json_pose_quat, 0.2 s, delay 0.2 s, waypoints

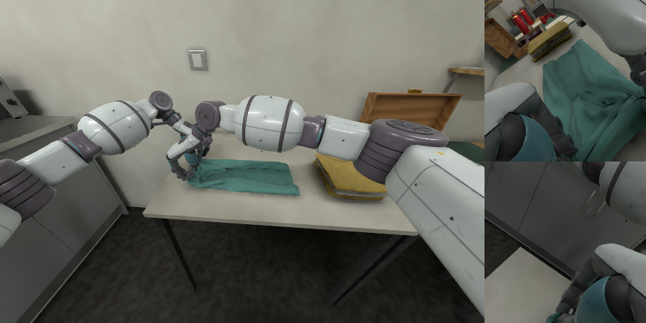R 713 230 59, 0 0 -100, -1 100 0, 0, tips 21 53 151, 28 70 154, 6 66 152. L 860 230 48, 1 -6 -100, 1 100 -6, 0, tips 20 -44 154, 32 -61 155, 6 -62 153. Base. Head 3 35. Camera 266 4 444, 82 4 -57, 5 -100 0
{"right": {"position": [0.713, 0.230, 0.059], "rotation": [0.002, -0.005, 1.000, -0.001], "gripper": 0.000, "thumb": [0.021, 0.053, 0.151], "index": [0.028, 0.070, 0.154], "middle": [0.006, 0.066, 0.152]}, "left": {"position": [0.860, 0.230, 0.048], "rotation": [0.003, 0.005, 1.000, -0.028], "gripper": 0.000, "thumb": [0.020, -0.044, 0.154], "index": [0.032, -0.061, 0.155], "middle": [0.006, -0.062, 0.153]}, "base": [0.000, 0.000, 0.000], "head": [0.052, 0.613]}

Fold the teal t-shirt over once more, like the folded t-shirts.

{"right": {"position": [0.713, 0.229, 0.062], "rotation": [-0.003, -0.010, 1.000, -0.002], "thumb": [0.025, 0.076, 0.140], "index": [0.029, 0.049, 0.145], "middle": [0.006, 0.060, 0.149]}, "left": {"position": [0.860, 0.226, 0.057], "rotation": [0.001, 0.005, 1.000, -0.027], "thumb": [0.026, -0.078, 0.140], "index": [0.028, -0.039, 0.144], "middle": [0.007, -0.055, 0.149]}, "base": [-0.001, 0.000, 0.000], "head": [0.054, 0.616]}
